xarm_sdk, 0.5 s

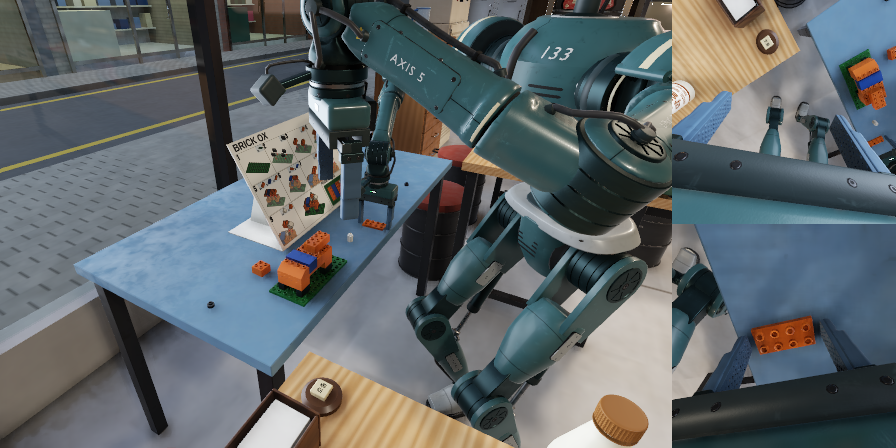R 271 -299 15, 0 0 -100, 75 -66 0, 77. L 512 169 359, 0 0 -100, 0 -100 0, 110. Base. Camera 634 619 575, -23 -84 -50, -97 26 0
right.set_servo_cartesian([270.7, -298.7, 14.7, 180.0, 0.2, 48.5])
right.set_gripper_position(594)
left.set_servo_cartesian([512.1, 168.9, 359.2, 180.0, 0.0, 0.0])
left.set_gripper_position(850)
base.move(0.0, 0.0, 0.0)

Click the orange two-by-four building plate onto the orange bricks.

right.set_servo_cartesian([270.4, -299.8, 12.1, 180.0, 0.2, 48.9])
right.set_gripper_position(284)
left.set_servo_cartesian([512.1, 168.9, 359.1, 180.0, 0.0, 0.0])
base.move(0.0, -0.2, 0.0)
